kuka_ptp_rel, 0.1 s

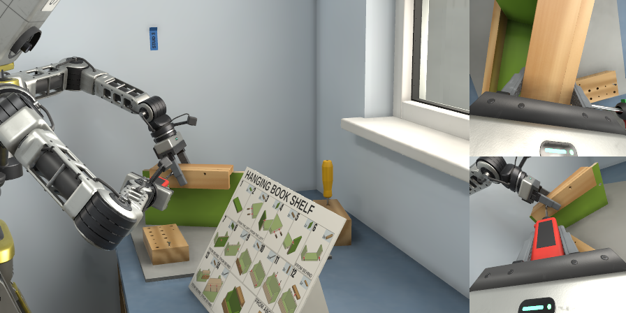R joints 34 55 -71 126 -12 -8 -93, 390 -23 183, 50 85 -16, 75 -52 -42, 42. L joints 99 39 -113 99 -99 49 29, 524 123 159, 35 -24 -91, -59 -81 -1, 76. Torso joints 434. Base. Camera -93 -1554 613, 41 89 -22, 91 -42 -3

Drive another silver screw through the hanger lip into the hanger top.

R: PTP_REL {A1 0.06, A2 -0.02, A3 -0.03, A4 -0.02, A5 0.02, A6 -0.01, A7 0.01}
R: GRIP(32.0)
L: GRIP(35.6)
